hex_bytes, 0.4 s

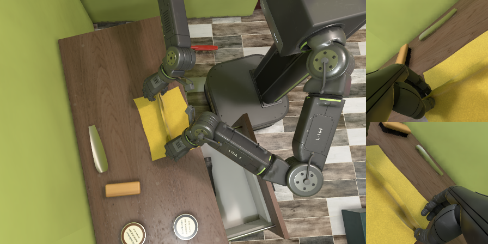R -80 874 290, 0 100 0, -89 0 -45, 22, tips 13 22 104, 17 57 105, 3 57 105, -10 57 102, -23 59 92. L -19 892 108, 0 100 0, 87 0 49, 0, tips 13 -36 102, 17 -48 105, 3 -47 104, -10 -45 102, -24 -46 92. Camera 1719, 1 98 22, 100 -1 0

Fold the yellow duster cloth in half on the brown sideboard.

7FC990759800800800B9B800800800800800800800800800800800800800800800800800800800800800FFF800800800800800800800800800800800800800800800
